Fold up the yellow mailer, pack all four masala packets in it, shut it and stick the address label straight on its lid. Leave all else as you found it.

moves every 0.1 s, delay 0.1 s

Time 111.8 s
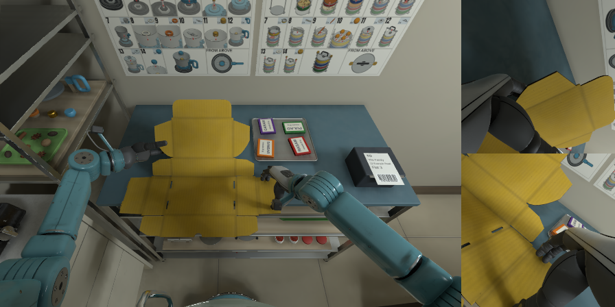C552 R530651333479598500482496598080t515498624i521595625m504592625e592605253 L453628359597488521504421438097t515512623i521394624m504394626e419604263 E500552

Rt500502500m500503501
Rm500504501
R500513496499500500500t500503501 L500500499501500501500
Rm499505502 L499498491507501503500
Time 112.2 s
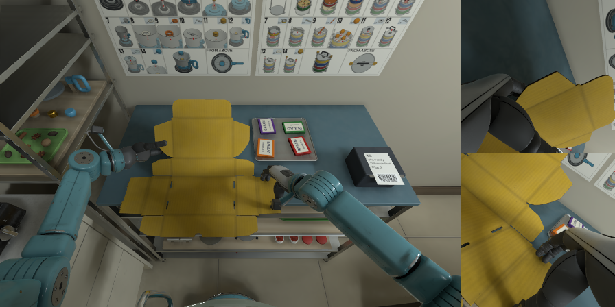C552 R530651333480598499482497598081t515497624i521595625m504592624e592605254 L453628359597488521504421438097t515512623i521394624m504394626e419604263 E500552

Rt500504501 L497496482514502505500
Rm499506502 L498495479517504505500
Rt500504501 L499495480517506505500
L500497482517506506500i500501500
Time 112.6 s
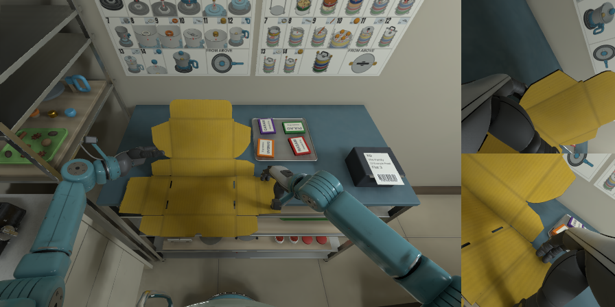C552 R530651333479598500482497598080t515499624i521595625m504593625e592605254 L453627352599492514506435424097t515512623i521394624m504394626e419607256 E500552

Rm500506501 L499498482517506507500
Rt500504500 L499499482517507507500
Rm500507501 L499499482517507507500
L499501481516506507500
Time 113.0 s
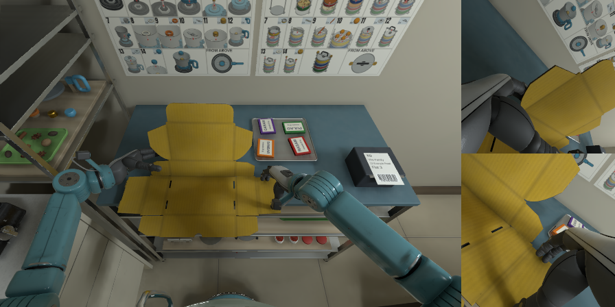C552 R530651333479598499482497598080t515499624i521595625m504593625e592605253 L452626343600500504503457410097t515512623i521394624m504394626e419609249 E500552

L499502481516506507500i500502500
Rt501504501m499507502 L498503486514507509500i500503501
Rt502504501 L498503490512507512500i500504501m500501500
Rm498508501 L498503492512507514500i499506502
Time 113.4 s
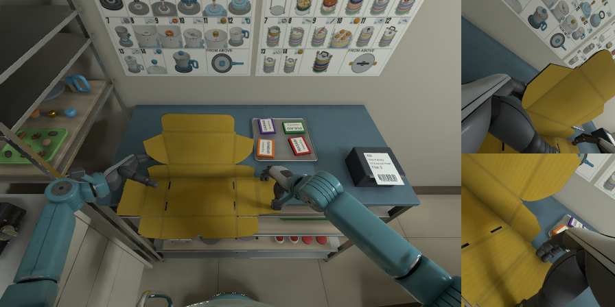C552 R530651333479598500481496598080t514499624i521595625m505593625e592605253 L452627336599513496499479402097t515512623i521395624m504393625e418609244 E500552

L498504493512508514500i499507502
Rt503504501 L498505493511508514500i499507502
L498506493511507514500i500507502
Rm497508500 L499506493511506514500i500507502
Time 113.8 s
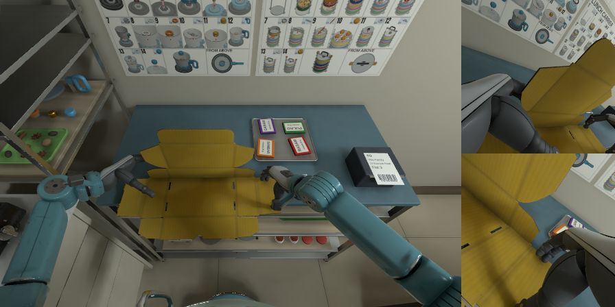C552 R530651333479598500481496598080t514499624i521595625m505593626e592605253 L450629332593535490491495401097t515512623i520400625m504394625e415608243 E500552

Rm497509500 L500505494511506514500
Rt504504500 L500504494510505515500
L500504495510504516500
L499505496511505514500i501503500
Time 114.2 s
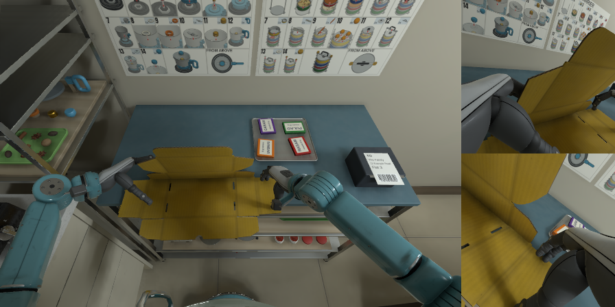C552 R530651332479598499481497598081t514499624i521595625m504595625e593604253 L449632329583556490483508402097t515512623i520403627m504394625e412608240 E500552

Rt505504501 L497505498512507512500i501502500
L495506499512510511500
Rm498506501 L495506500512511510500
Rt505504501 L495506500512511509500
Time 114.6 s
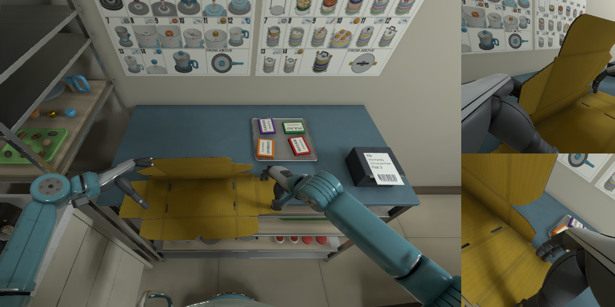C552 R530651333479598499481497598081t514499624i521595625m504596625e592604253 L447634328570571493469521407097t515512623i522402626m504394625e410607239 E500552

L496505501512511510500
Rm498505501 L497505502511512510500i499504501
Rt506505501 L499504502511512510500
L499504502511511510500
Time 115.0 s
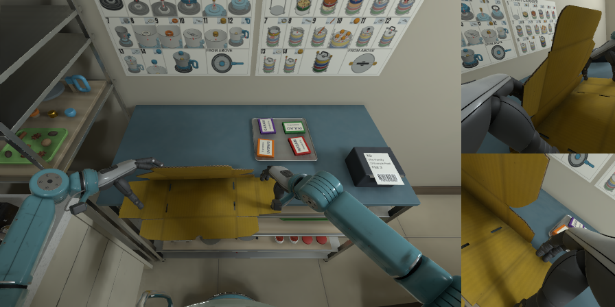C552 R530651333479598500481496598081t514499624i521595625m504596625e593604253 L445636328558581496451531419097t515512623i521402626m504394625e408606241 E500552

Rm498505501 L499504502512511511500
Rm498504501 L499504503512512511500
L500504504511512510500
L500505505511512510500
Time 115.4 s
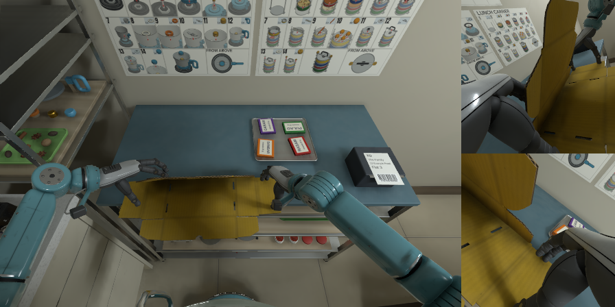C552 R530651333479598500481496598081t514499624i521595625m504596625e593604253 L444638329545589503433535435097t515512623i521404626m504394625e406605243 E500552

Rt506505501 L500505505511512510500
L500505505511512510500
Rt507505501m498503500 L500505506510512511500
L502505505509509512500i500502500
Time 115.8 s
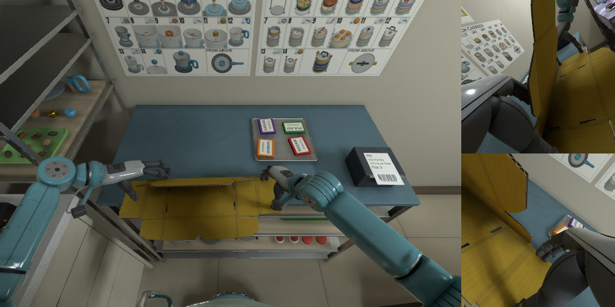C552 R530651333479598500480496598081t515499624i521595625m504595625e593604253 L444640331533594511418534454097t515512623i520404626m504394625e405603247 E500552

L505507503509505513500
Rm498503501 L510510501507499515500i501501500
L514513499505494516500i501502501
Rm498502501 L515513497504494515500
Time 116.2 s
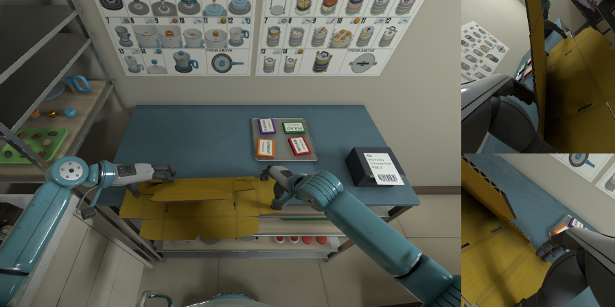C552 R530651333480598499480497598081t515499624i521595625m504595625e593604254 L446643332513597521411521461097t515512623i520404626m504394625e405603246 E500552

L512512497503496514500
Rm498502501 L507513495501498510500i503500500
Rt507506501 L503514493499500506500
Li504500500
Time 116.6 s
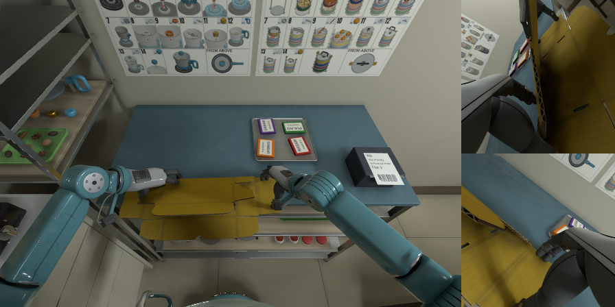C552 R530651333479598499480497598081t515499624i521595625m504595625e593604254 L449645332497596527411510456097t515512623i517403626m504394625e408605243 E500552

Rm498501501 L502512495i505501500
hold
Li507502501
Li508504502
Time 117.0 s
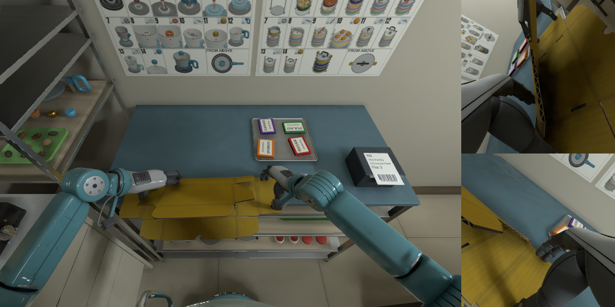C552 R530651333480598499480497598081t515499624i521595625m504595625e593604254 L449646331497596528411510456097t515512623i516402625m504394625e408605242 E500552

Li508505503
Rm498500502 Li509505502
hold
Li509503501
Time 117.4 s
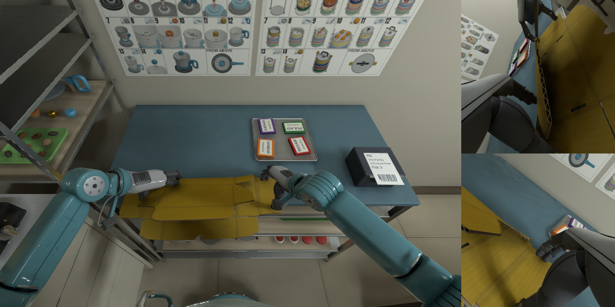C552 R530651333479598499480496598081t515499624i521595625m504595625e593604254 L449645331497596528411510456097t515512623i517403627m504394625e408605242 E500552

Rm498500501 Li510500500
Li511497499
Li511496499
Li512494498
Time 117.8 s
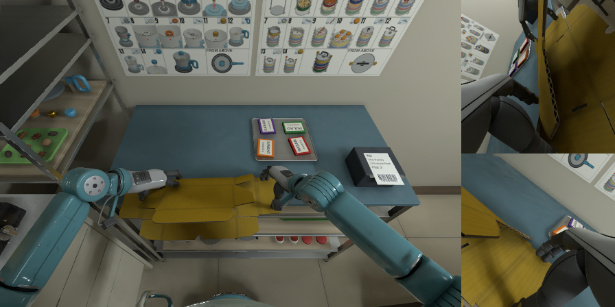C552 R530651333479598500480496598081t516499624i521595625m504595626e593604253 L449645331496596528411510455097t515512623i519404627m504394625e408605242 E500552

Li512493498
Li511492497
Li511491497
Rt506507500m498500500 Li511490496
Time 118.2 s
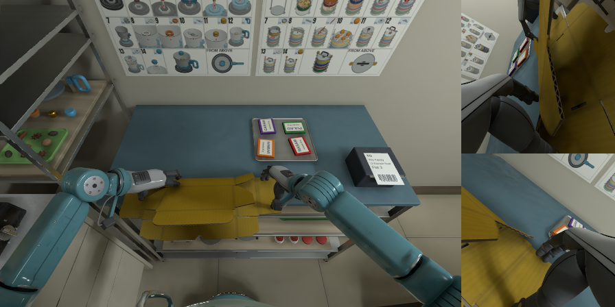C552 R530651333480598500480496598081t516499624i521595625m504595626e593604253 L448646331496596528411510455097t515512623i521401626m504394625e408605242 E500552

Li511490496
Rt505507500 Li510490496
Rt505507501m498499501 Li510490496
Li509491496
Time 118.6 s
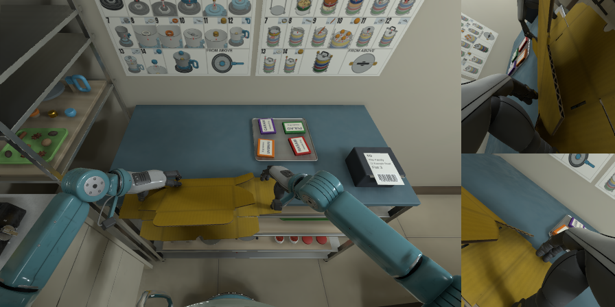C552 R530651333479598499480496598080t517500624i521595625m504595625e593604253 L449646330496596527411509455097t515512623i524394624m504394625e408605242 E500552

R501513498 Li507494497
Li506495498
Rt503507501 Li505496498
hold
Li504498499
Rt503507502m498499502 Li504498499
Li503498499
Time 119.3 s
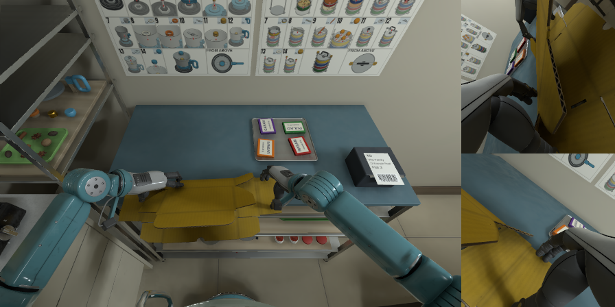C552 R530651333479598499481496598080t516499624i521595625m504595625e593604254 L449647330496596527411508456097t515512623i524392623m504394625e408605242 E500552

Rt502507501 Li503499499
Rm498499501
Li503499500
Rt502506501
hold
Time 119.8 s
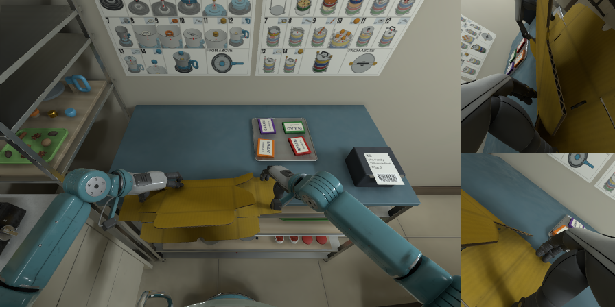C552 R530651333479598500481496598080t516499625i521595625m504594626e593604253 L449647330496596527411508456097t515512623i522392624m504394625e408605242 E500552

Rt501506501 Li503500500
Li503501500
Rm499499501
Li503502501
hold
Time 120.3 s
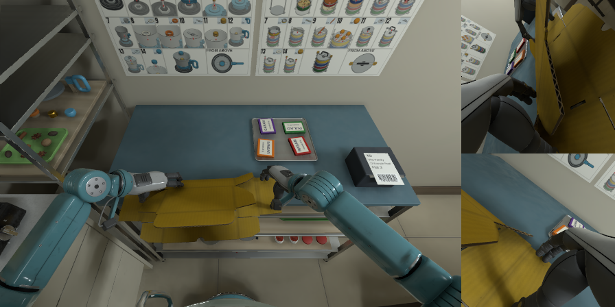C552 R530651333479598500481496598080t516499625i521595625m504594625e593604253 L449647330496596526411508456097t515512623i522392623m504394625e408605242 E500552

Rt500506500 Li503503501
Li503503501
Li503503501
Rm499499500 Li503503501
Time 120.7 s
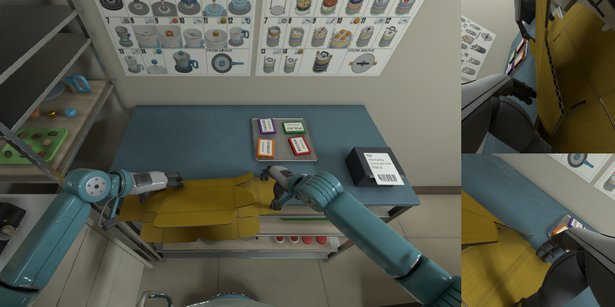C552 R530651333479598500481496598080t516499624i521595625m504594625e592605253 L449647330496596526410508456097t515512623i521392623m504394625e408605242 E500552

Rt500507501 Li503504501
hold
Li503505502
Li503507502
Li503509503
Rt499506501 Li502510503
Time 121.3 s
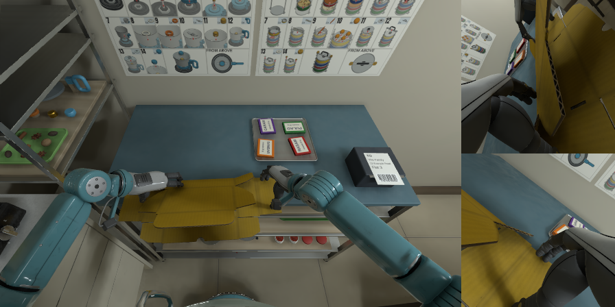C552 R530651333479598499481497598080t516499624i521595625m504595625e592605254 L449647330496596526410508456097t515512623i521394623m504394625e408606242 E500552

Rm499498502 Li502511503
Li502512503
Li502513503
Li502514504
Li502514504
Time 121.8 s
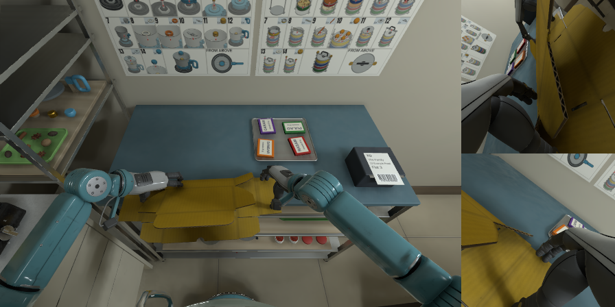C552 R530651333479598500481496598080t516499625i521595625m504594625e592605253 L449647330496596527410509456097t515512623i521396624m504394625e408606242 E500552

Rt498507500
Li503513503
Rm498499501
hold
Rt498507501
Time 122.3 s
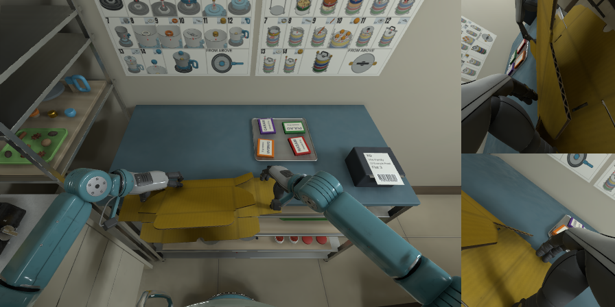C552 R530651333479598500481496598080t516499624i521595625m504595625e592605253 L449646330496596527410509456097t515512623i521398625m504394625e408606242 E500552

hold
hold
Rm499498501
hold
hold
Rt498507501
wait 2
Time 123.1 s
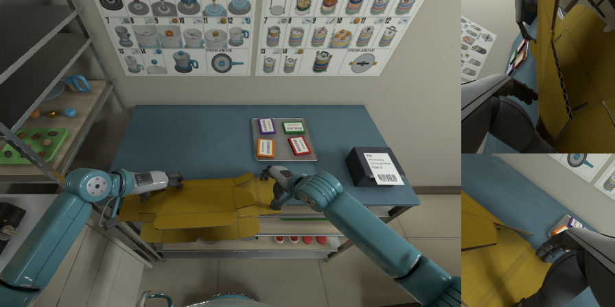C552 R530651333479598500481496598080t515499625i521595625m504594625e592605253 L450646330496596527410509456097t515512623i521398625m504394625e408606242 E500552

hold
Rm499498500
hold
Li502512502
hold
Rm499498501
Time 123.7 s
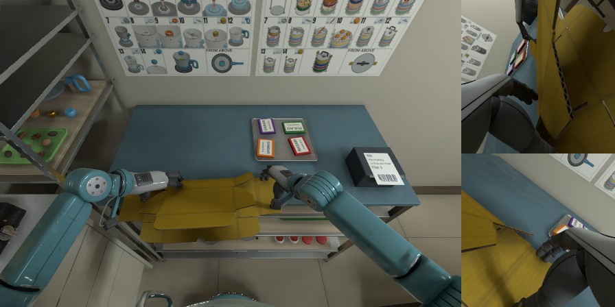C552 R530651333479598499481497598080t515499625i521595625m504595625e592605254 L450646330496596527410509456097t515512623i521398625m504394625e408606242 E500552

L496503496498500499500
L494499493497499495500
Rt498507500 L492494493497499492500e495498492
L492491494497499491500i501508502
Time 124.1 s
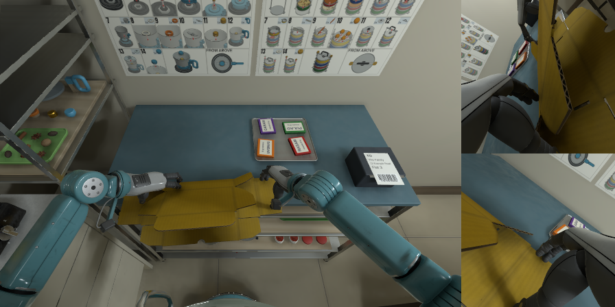C552 R530651333479598499481497598080t514499625i521595625m505595625e592605254 L449646329500597526411512456097t515512623i522402626m504394625e407605240 E500552

L491490496496502488500i500506502
Rt500507501m498498502 L488490500495506486500i500504501
L489491502494504485500i500502500
Rt501507501 L493493501493497487500i500499499
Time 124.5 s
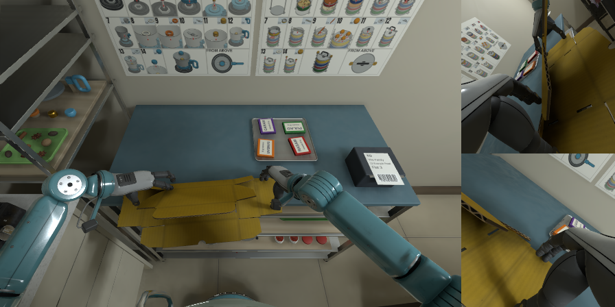C552 R530651333479598499481497598081t514499624i521595625m505595625e592605254 L445642327517596520413525457096t515512623i522409628m504394625e403603240 E500552

Rm498498501 L498496498491492488500i499496499
L500497496490490489500i499495499
L501498496489489489500
Rt502508501m497498501 L501498497489488490500i500497499
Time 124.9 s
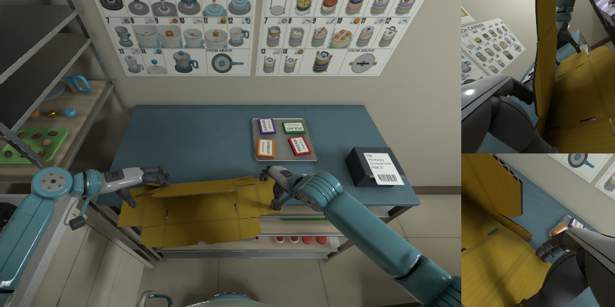C552 R530651333479598500481496598081t514499624i521595625m505594626e592605253 L444639325534593511423534447097t515512623i521406627m504394625e403603239 E500552

L502498498489488490500
L502497498489489490500
L501498498489489490500
L501498499489489490500i500502501
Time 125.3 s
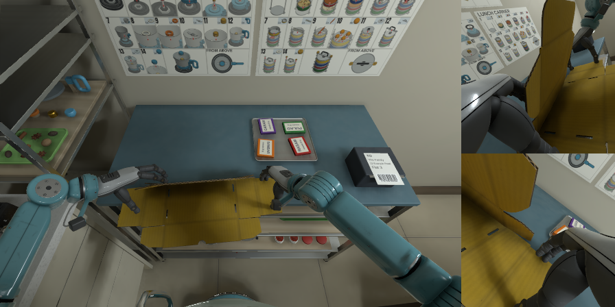C552 R530651333479598500481496598081t514499624i521595625m505594625e592605253 L445638323547588504439535429097t515512623i521402626m504394625e405604236 E500552

Rt503508501 L501498500489489490500
L502498501489489490500
L502498501489489489500
L503497501489489489500i500501500
